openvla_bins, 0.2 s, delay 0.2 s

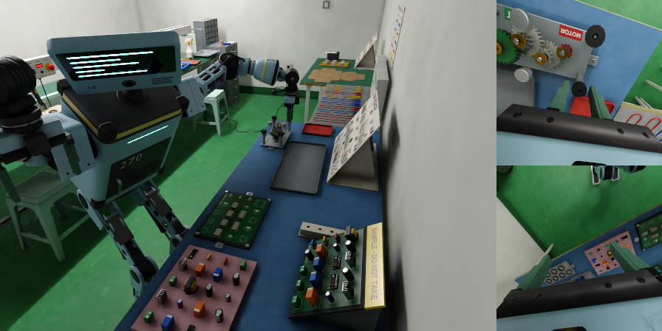R -413 32 628, 2 86 51, 59 -42 69, 110. L 215 -248 1582, 2 86 50, 31 -49 82, 36. Base. Camera 682, -2 -86 -51

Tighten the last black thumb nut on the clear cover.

128 128 128 128 128 128 255 128 128 128 129 171 154 44 128 128 128
